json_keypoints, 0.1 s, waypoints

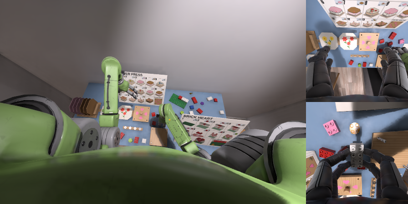R 307 -46 847, 0 1 -100, -100 3 0, 27, tips 19 -21 146, 18 21 146, -18 20 146, -18 -22 146. L 400 225 1073, 0 0 -100, 0 -100 0, 126, tips 18 74 147, 18 -74 147, -18 -74 147, -18 74 147. Base. Camera 91 7 1672, 42 4 -91, 11 -99 0
{"right": {"points": [306.7, -46.6, 967.2, 330.6, -46.2, 847.4, 284.0, -44.9, 847.1], "thumb": [18.7, -21.4, 146.3], "index": [18.4, 21.2, 146.5], "middle": [-18.4, 20.4, 146.2], "ring": [-18.4, -22.3, 145.9]}, "left": {"points": [400.4, 225.2, 1193.1, 400.3, 152.3, 1073.1, 400.4, 298.4, 1073.2], "thumb": [18.4, 74.0, 146.6], "index": [18.4, -74.1, 146.5], "middle": [-18.4, -74.1, 146.5], "ring": [-18.4, 74.1, 146.5]}, "base": [0.0, 0.0, 0.000]}

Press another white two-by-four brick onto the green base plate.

{"right": {"points": [356.9, -66.1, 985.0, 373.9, -67.2, 865.1, 341.3, -63.9, 865.0], "thumb": [18.8, -12.9, 143.5], "index": [18.4, 8.5, 142.4], "middle": [-18.4, 8.3, 142.3], "ring": [-18.4, -10.9, 142.5]}, "left": {"points": [401.3, 225.1, 1192.8, 401.3, 152.1, 1072.7, 401.4, 298.2, 1072.9]}, "base": [0.0, 0.5, 0.000]}
